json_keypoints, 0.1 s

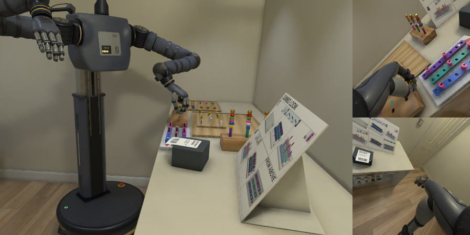R 415 -400 352, 0 0 -100, 98 -18 0, 96, tips 15 -30 113, 21 123 113, 4 124 114, -13 124 110, -29 118 91. L 445 179 99, 1 1 -100, -84 -54 -1, 2, tips 16 -40 124, 24 -56 125, 6 -58 125, -10 -42 56, -22 -42 51. Base. Camera 1311 -761 410, -66 70 -26, 72 69 4
{"right": {"points": [415.1, -399.2, 471.8, 358.1, -389.4, 351.7, 472.3, -409.9, 351.9], "thumb": [14.9, -29.9, 112.7], "index": [21.3, 122.9, 113.3], "middle": [4.2, 124.0, 114.4], "ring": [-12.6, 124.1, 110.0], "little": [-28.9, 118.4, 91.1]}, "left": {"points": [444.4, 177.6, 219.5, 436.3, 172.7, 99.3, 454.6, 184.3, 99.6], "thumb": [15.8, -40.2, 124.5], "index": [23.6, -55.5, 125.4], "middle": [5.7, -58.1, 125.4], "ring": [-10.4, -42.0, 56.2], "little": [-22.1, -41.6, 51.4]}, "base": [0.0, 0.0, 0.000]}

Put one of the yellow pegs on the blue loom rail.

{"right": {"points": [414.8, -399.4, 471.1, 357.8, -389.5, 351.1, 472.0, -410.0, 351.2], "thumb": [14.8, -30.2, 112.5], "index": [21.3, 123.4, 112.8], "middle": [4.3, 123.5, 114.2], "ring": [-12.5, 123.9, 110.5], "little": [-29.2, 119.6, 89.8]}, "left": {"points": [460.7, 126.2, 218.8, 454.1, 121.9, 98.6, 470.1, 133.8, 99.0], "thumb": [16.3, -48.6, 122.3], "index": [22.7, -52.1, 124.2], "middle": [5.6, -52.6, 123.2], "ring": [-10.2, -42.0, 56.5], "little": [-21.5, -41.1, 51.7]}}
